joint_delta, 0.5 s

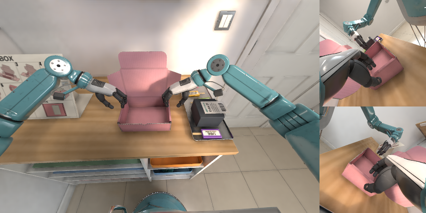R joints 73 37 -56 96 99 -71 -40, 496 -78 101, 0 18 -98, 1 98 18, 37, tips 15 21 125, 21 73 125, 4 72 125. L joints 67 46 -46 93 106 -80 -53, 498 175 101, 0 -18 -98, 1 98 -18, 36, tips 15 -21 124, 21 -72 125, 4 -73 125. Torso joints 259. Base. Camera 166 -3 452, 67 -3 -74, -4 -100 0

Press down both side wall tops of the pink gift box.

R437517520487525535428499t500500500i500500500m500500500 L446509521474530522432499t500500500i500500500m500500500 B500500500
